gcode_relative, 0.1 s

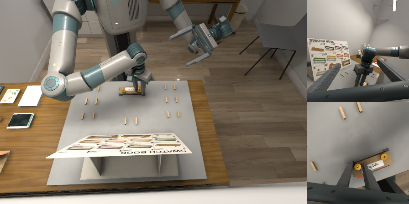R 462 -88 38, 0 -1 -100, -82 -58 0, 33. L 512 100 284, 9 -99 -7, -91 -11 39, 128. Base. Camera 925 -255 722, -45 25 -86, 45 89 2

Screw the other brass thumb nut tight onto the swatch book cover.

T1 G91 G1 X0.6 Y-0.7 Z0.1 A0.0 B0.0 C11.9 S33.2
